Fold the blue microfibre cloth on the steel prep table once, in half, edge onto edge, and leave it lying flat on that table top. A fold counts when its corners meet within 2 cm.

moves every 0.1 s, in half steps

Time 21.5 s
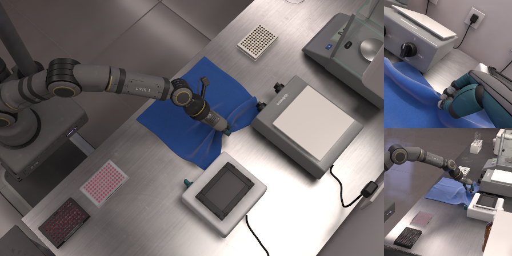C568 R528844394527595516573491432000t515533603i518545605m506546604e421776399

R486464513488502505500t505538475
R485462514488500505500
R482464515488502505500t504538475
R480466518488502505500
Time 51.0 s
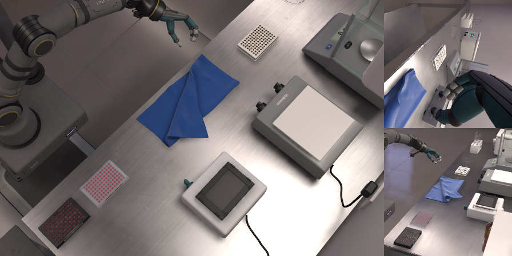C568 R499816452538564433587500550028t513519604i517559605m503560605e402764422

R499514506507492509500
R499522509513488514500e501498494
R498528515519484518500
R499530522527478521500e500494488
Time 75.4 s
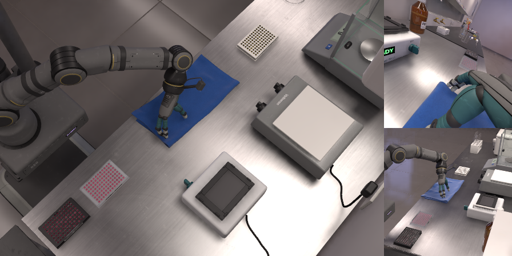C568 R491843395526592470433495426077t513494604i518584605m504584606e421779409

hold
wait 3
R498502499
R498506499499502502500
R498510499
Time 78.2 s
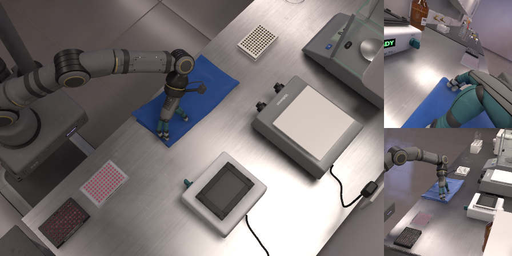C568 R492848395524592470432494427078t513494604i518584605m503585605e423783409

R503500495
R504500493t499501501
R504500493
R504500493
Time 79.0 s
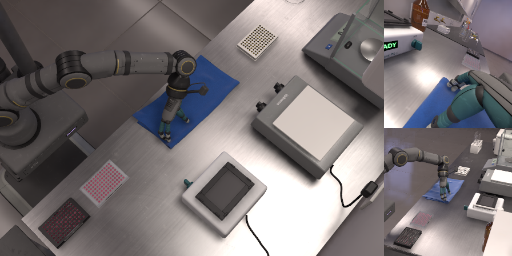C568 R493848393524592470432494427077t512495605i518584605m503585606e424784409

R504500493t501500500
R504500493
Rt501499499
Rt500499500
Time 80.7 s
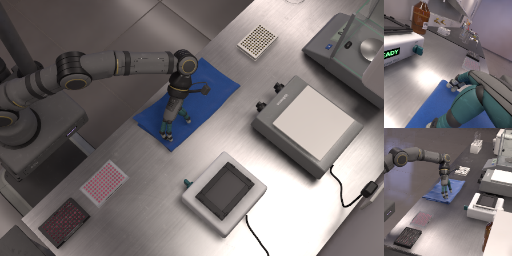C568 R495844392525592470432494427073t513497605i518582605m503583605e424784408

hold
R498504499t500499500
hold
hold
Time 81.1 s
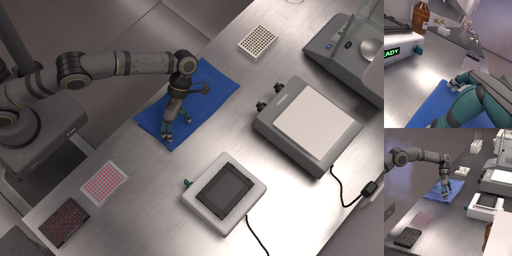C568 R494845392525592470432494427077t513494604i518584605m503584605e424784408

Rt500501500
R498496499499494502500t500505500i500495500m500496500
R497494501501488503500t500505500
R495492504500484504500t500505500m500496500
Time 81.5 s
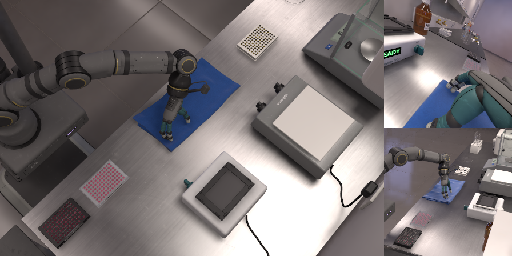C568 R494844392525592470435493424069t513499605i518579606m503581605e423783408

R493490508500480504500t500505500i500497500m500495500
R492488509499478506500t500504500i500496500m500495500
R494486510500476507500t500502500i500499500m500499500
R492486509500474507500t500509500i500495500m500498500
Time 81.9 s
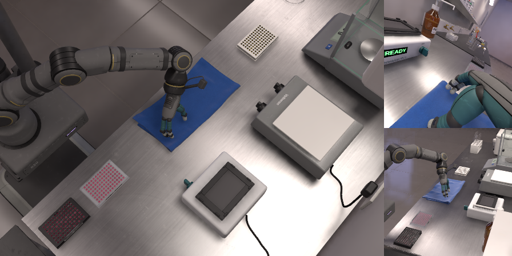C568 R493843394525593473445491417062t513503605i517577606m503577605e421779409

R491486511500472507500t500501500i500501500
R490486513500470507500t500509500i500495500m500496499
R492484514498470508500t500497500i501500500m500499500
R492484514499468509500
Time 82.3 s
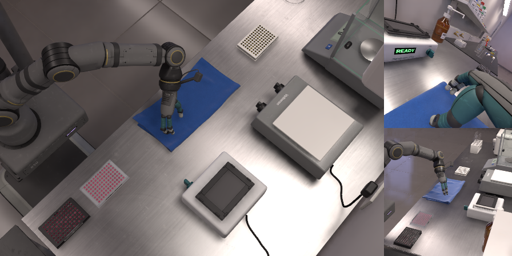C568 R492841396525594477459488410054t513507605i518574606m503574605e418774409

R492486514499466509500i500501500
R490486513499466509500
R489486515499464509500
R491486516499464509500
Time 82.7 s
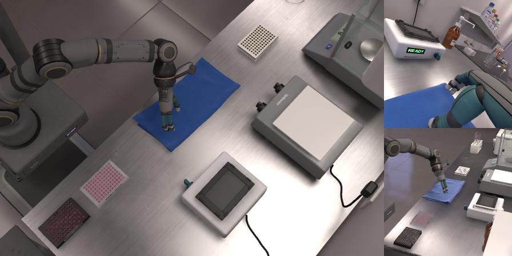C568 R490839399525595481477486404058t513504605i518575606m503575605e414769408

R491488516499464509500
R491490516498464511500
R490492517498462511500
R490494517498462511500
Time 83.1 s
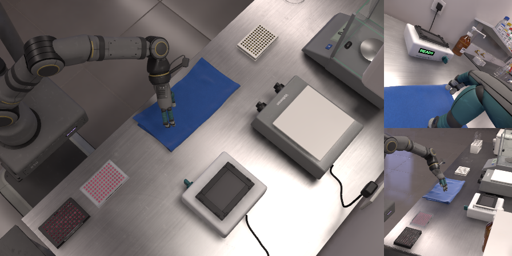C568 R488837402523596485498485401058t513504605i518575606m503575605e409764407

R488496516499462509500
R488498516499462509500
R490500517499462509500
R489502519500462512500
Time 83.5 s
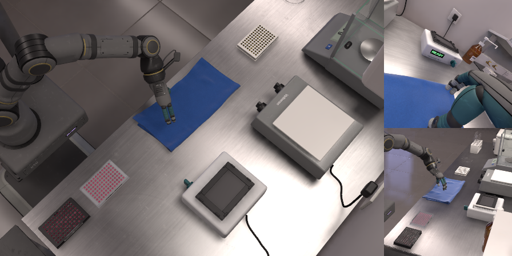C568 R486837405521597489519485403058t513504605i518575606m503575605e405761406

R487504518500462512500
R487504518498464511500
R487506518499464509500
R488508516499464509500
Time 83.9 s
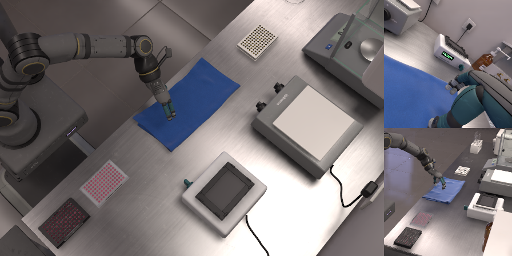C568 R484838408517598492539486409058t513504605i518575606m503575605e402758405

R489508515499464509500e479486500
R491510516499466509500
R491510516499468509500
R492510514499470509500
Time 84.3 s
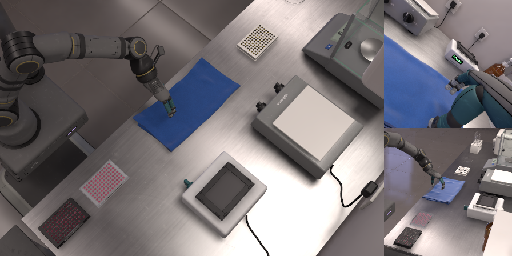C568 R483840410513599494556488418058t513504605i518575606m503575605e399756404

R490510513499470509500
R490508513500470507500
R490508513500472507500
R490508513500474507500
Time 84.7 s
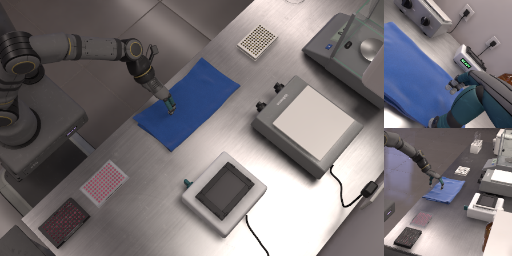C568 R481841412510599495569490428058t513504605i518575606m503575605e397755403

R491508511500476507500
R492506509500480504500
R493506508500482504500
hold
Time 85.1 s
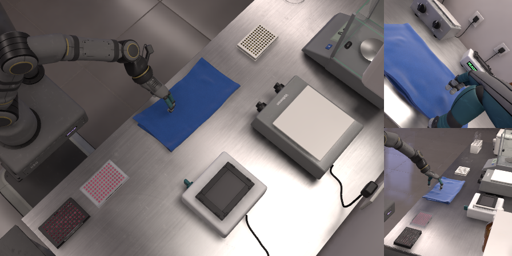C568 R480843414507600496577492436058t513504605i518575606m503575605e396754403

hold
hold
R498500499
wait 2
R499502497
R500506496
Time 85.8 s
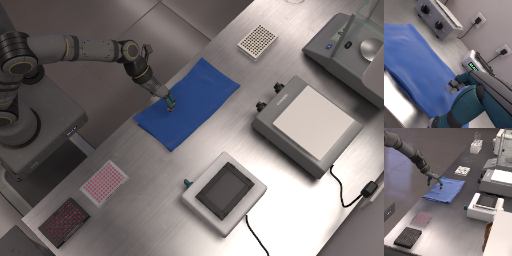C568 R480843415507600496578492438058t513504605i518575606m503575605e396754403

R502512497
R502514497
R503516495500498500500
R503516495
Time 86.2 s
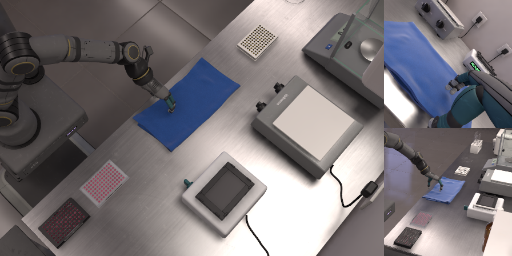C568 R480845414507600496578492438058t513504605i518575606m503575605e397755403

R503516495
R503514495502500501500
hold
hold
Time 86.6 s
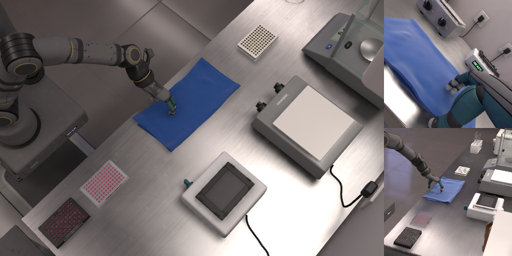C568 R480847414506600496578493438058t513504605i518575606m503575605e398755403

hold
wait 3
R502498497
R504498493
R506498490
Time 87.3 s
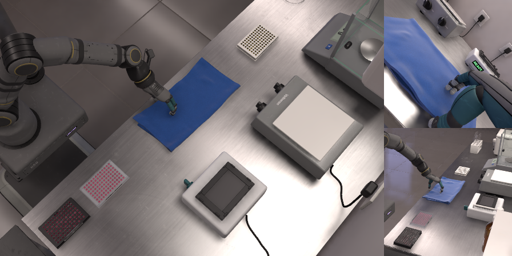C568 R481848414506600497578493438058t513504605i518575606m503575605e399756403

R506498490
R506498490
R508498491
R508498491
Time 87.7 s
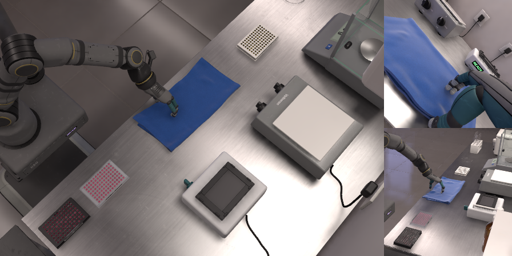C568 R482848412506600497578493438058t513504605i518575606m503575605e399756402

R508498491
R507500492
R507500492
R507500492
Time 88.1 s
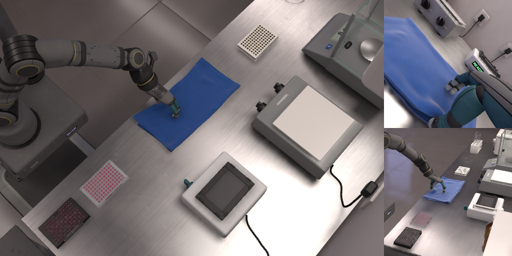C568 R483848411506600497578493438058t513504605i518575606m503575605e400756402

R508500491
R508498491
R508498491
hold
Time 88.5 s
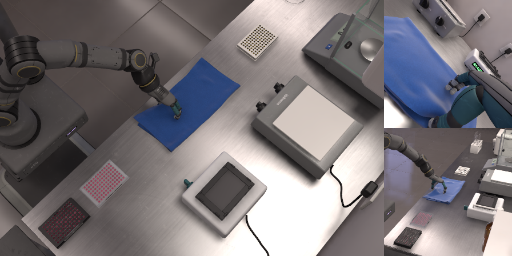C568 R484848410506600497578493438058t513504605i518575606m503575605e401757402

hold
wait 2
R499500497
R499504497
R499506497
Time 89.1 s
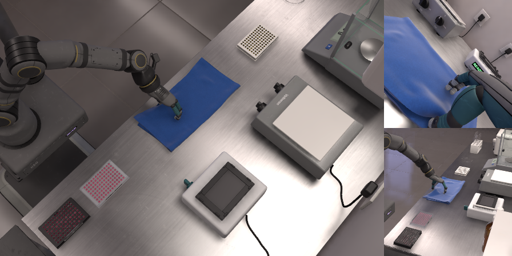C568 R485848410506600497578493438058t513504605i518575606m503575605e401757402

R499508497
R498508499
R498508499
Ri500501500
R499504497
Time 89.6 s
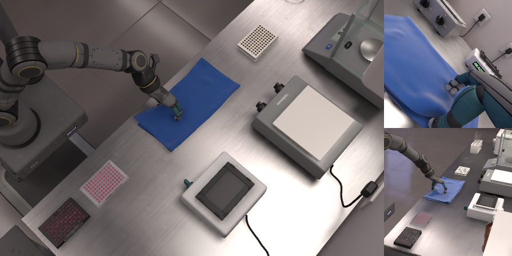C568 R485849410506600497578493438058t513504605i518575606m503575605e401757402

hold
R499502497
Rt500499500
hold
hold
Ri500501499
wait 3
Ri500502501m500507500
Ri500500501m500509500
Ri500501501
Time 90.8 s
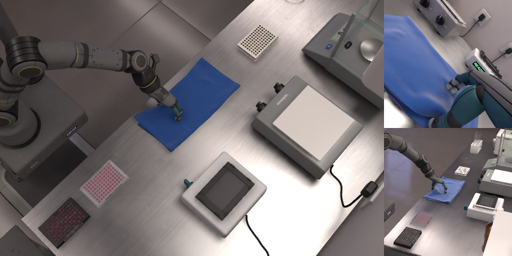C568 R485849410506600497578493438062t513504605i518577605m503579606e401757402

Ri500502501
Ri500503500
Ri500504500
Ri500505500
hold
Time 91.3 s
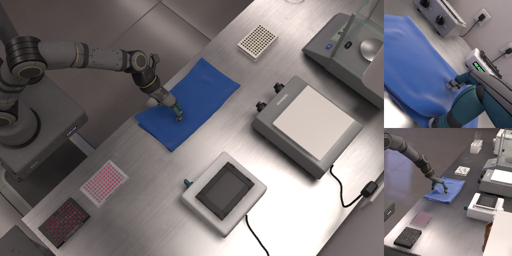C568 R485849410506600497578493438065t513504605i518581606m503583605e401757402

Ri500504499
Ri500503499
hold
Ri500501500
hold
Ri500499500
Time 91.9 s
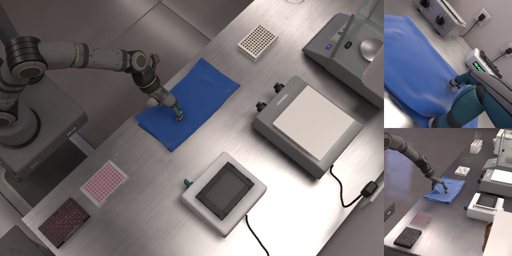C568 R485849410506600497578493438067t513504605i518584606m503583605e401757402

Ri500501500
R499504497
R499506497501500503500i500499500
Ri500501500
R499506497502500504500i500502499
R499506497502500504500i500499500
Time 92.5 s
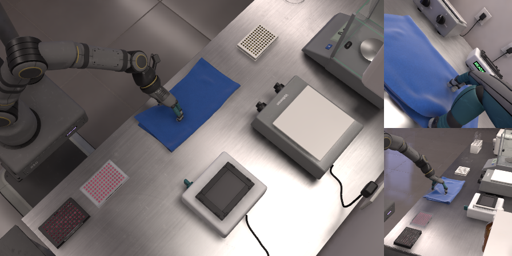C568 R485849410505600497578494438068t513504605i518586605m503583605e402757402

R499506497502500504500i500499500
Ri500498500
R499504497
R499504497502500501500
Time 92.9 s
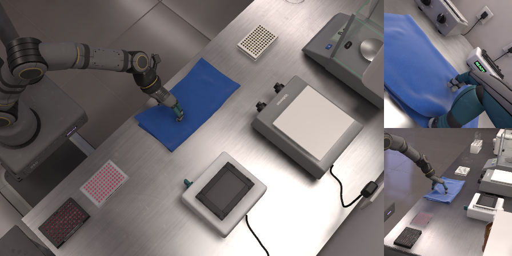C568 R485849410504600498578496438068t513504605i518585605m503583605e402757401

hold
hold
R499506497
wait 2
Ri500502500m500508500
hold
Ri500503499m500508499
Ri500504498m500507499
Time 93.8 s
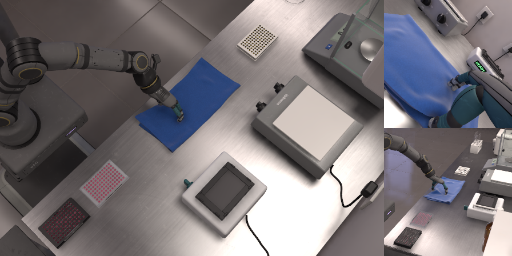C568 R485849410504600498578496438070t513504605i518587605m503587605e402757401

hold
Ri500501500
Ri500499501m500505500
hold
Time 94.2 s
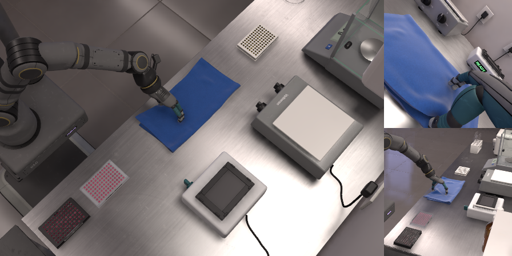C568 R485849410504600499578496438072t513505605i518589604m503589605e402757401

Ri500502500
Ri501503499
Ri501504499
hold
Ri500502499
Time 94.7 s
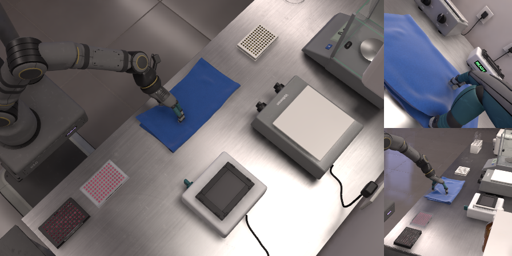C568 R485849410504600499578496438073t512505605i518592603m504590605e402757401

hold
R501498498
R499494497
R500488496
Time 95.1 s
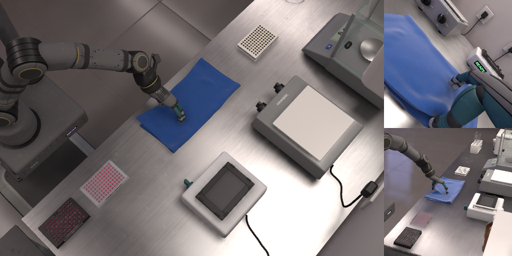C568 R485849410503600498578496438075t513505605i518593603m504591605e402757401

R500476496
R499466497
R499468497
hold
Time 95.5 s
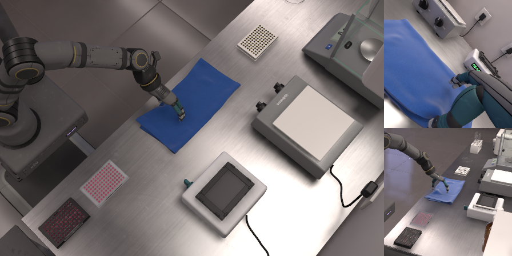C568 R485844410504600499578496438078t513503605i518593603m503594605e400756400

R499506497
hold
hold
hold
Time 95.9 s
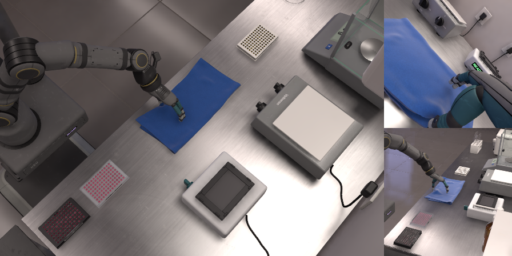C568 R485845410503600499578497438078t513503605i518593603m503594605e400756400

hold
R495496497500506500500t500513500i500488503m500492500
R493492496500512500500t500514500i500483503m500487500
R490488494500518500500t500515500i500482502m500485500
R490486494500522500500i500487500m500488500
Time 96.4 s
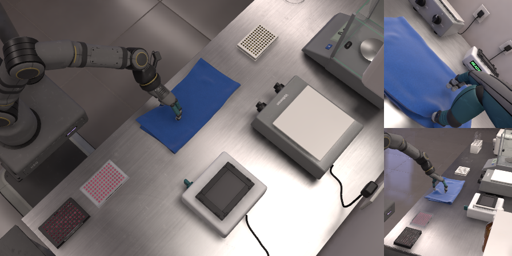C568 R484845410503600499575497434052t513515605i518578606m504582605e400756401

R486486492500524500500i500489500m500488500
R486484492500526500500i500488500m500488500
R484484491502530501500i500488500m500488500
R483482493502532501500i500495500m500488500
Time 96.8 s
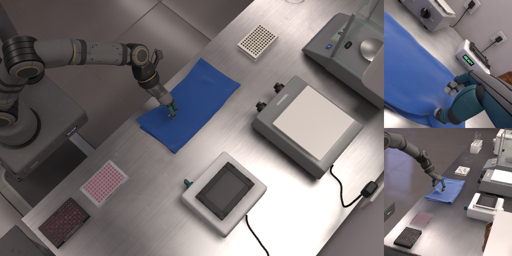C568 R482842409503600498565497424034t513519605i518564605m504568605e400756401

R482482492502534501500i500495500m500495500
R482482492500534500500m500495500
R480484491500536500500t500502500m500500499
R480486491500536500500t501509498i500494499m500497499
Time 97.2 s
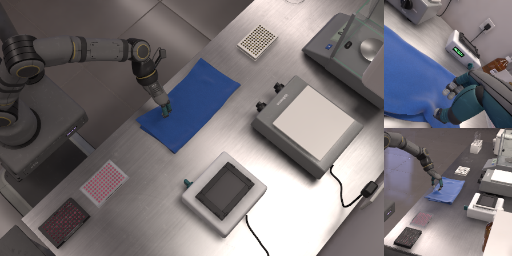C568 R480840408503600498552497415028t513520605i518559605m504561605e400756402

R477486491500538500500t500501500i500499500m500499500
R477488491500538500500t500498500i500501500m500498501
R477490491500540500500
R477492491502540501500
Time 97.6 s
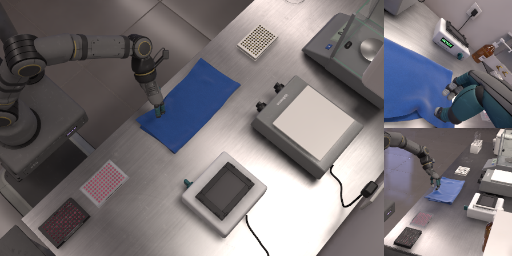C568 R476838408502600498531497405025t513521604i518558605m504560605e401757403

R476494490502540501500t500499500
R477496489502540501500
R476500490500540500500
R476504490500540500500
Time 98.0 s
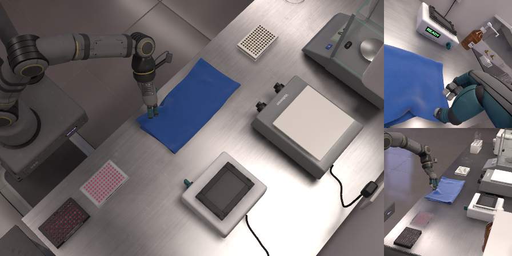C568 R473837407502600498510498401026t513520604i518559605m504559605e402758403

R475506492500540500500
R475508492502538501500
R475508492502538501500
R476510493502536501500
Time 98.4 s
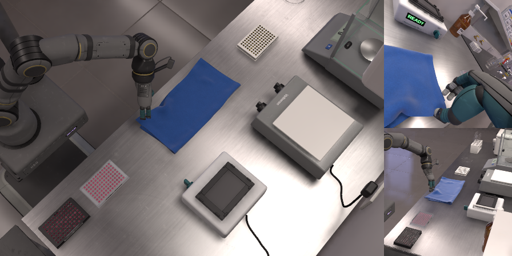C568 R469839406501600498489499401026t513520604i518559605m504559605e403759404

R476510493500536500500
R478510494500534500500
R480510495500532500500
R482510494502530501500
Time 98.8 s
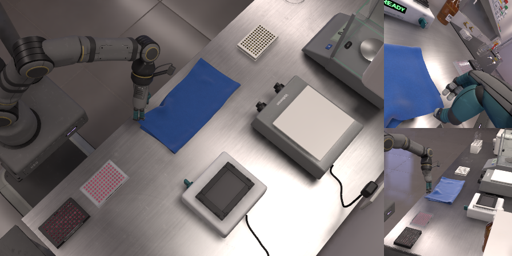C568 R466840405501600498470499405026t513520604i518559605m504559605e405760404

R482512494502528501500e508506507
R482510494502526501500
R484508495500524500500
R486506496500520500500
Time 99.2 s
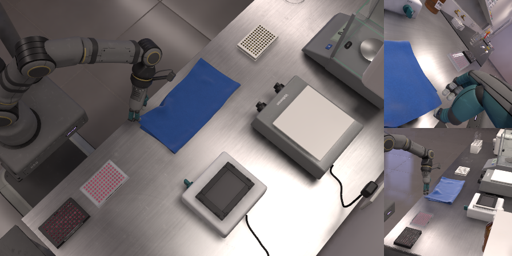C568 R463842405501600499456499410026t513520604i518559605m504559605e406760404

R491504495500514500500
R495502497
hold
hold
